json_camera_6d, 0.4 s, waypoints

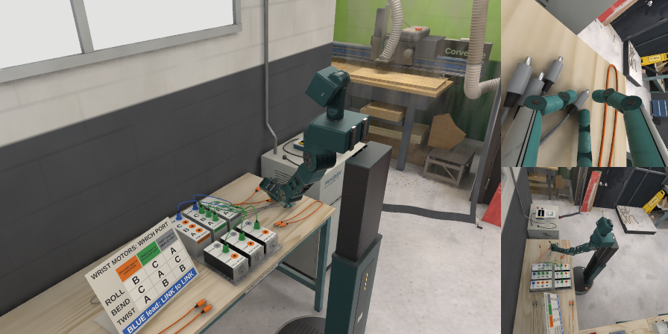R 231 195 2185, 78 44 45, 49 1 -87, 28, tips 0 -22 153, 19 11 152, -19 11 152. Base. Camera 1252, -2 -88 -48
{"arm": {"position": [0.231, 0.195, 2.185], "rotation": [0.390, -0.898, 0.204, 0.490, 0.015, -0.872], "gripper": 0.028, "thumb": [0.000, -0.022, 0.153], "index": [0.019, 0.011, 0.152], "middle": [-0.019, 0.011, 0.152]}, "base": [0.000, 0.000, 0.000]}

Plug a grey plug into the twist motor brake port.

{"arm": {"position": [0.231, 0.197, 2.187], "rotation": [0.390, -0.898, 0.205, 0.491, 0.014, -0.871], "gripper": 0.028, "thumb": [0.000, -0.022, 0.153], "index": [0.019, 0.011, 0.152], "middle": [-0.019, 0.012, 0.152]}, "base": [0.000, 0.000, 0.000]}
